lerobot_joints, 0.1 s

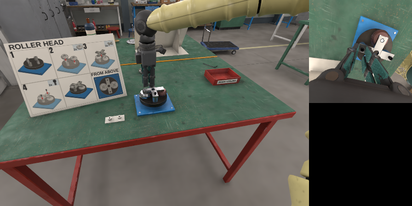R joints 134 28 55 103 -54 -74 -38, 704 -65 923, 0 0 -100, -100 -9 0, 19. Torso joints 405. Camera 135 -13 1263, 76 -11 -64, -14 -99 0
{"j1.pos": 133.7, "j2.pos": 28.4, "j3.pos": 55.4, "j4.pos": 102.5, "j5.pos": -54.3, "j6.pos": -74.3, "j7.pos": -38.1, "grip.pos": 17, "t1.pos": 404.6}

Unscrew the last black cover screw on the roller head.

{"j1.pos": 135.5, "j2.pos": 27.0, "j3.pos": 52.6, "j4.pos": 102.0, "j5.pos": -52.2, "j6.pos": -72.6, "j7.pos": -24.2, "grip.pos": 17, "t1.pos": 405.2}
